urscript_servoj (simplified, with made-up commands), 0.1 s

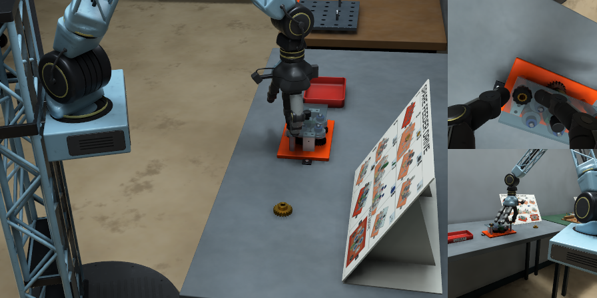R joints 46 26 41 121 -25 42 -77, 589 -107 95, 0 0 -100, 1 100 0, 36, tips 0 -31 176, 30 124 157, 0 28 178, -30 123 158. Torso joints 472. Camera 207 -1664 949, 11 86 -50, 99 -15 -5
servoj([0.7989, 0.4530, 0.7188, 2.1036, -0.4436, 0.7345, -1.3512])
rq_move(195)
set_thumb([0.000, -0.031, 0.176])
set_index([0.030, 0.124, 0.157])
set_middle([0.000, 0.028, 0.178])
set_ring([-0.030, 0.123, 0.158])
set_torso([0.472])

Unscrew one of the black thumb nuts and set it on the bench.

servoj([0.7097, 0.4258, 0.6075, 2.1009, -0.3680, 0.7159, -1.0011])
set_ring([-0.030, 0.124, 0.157])
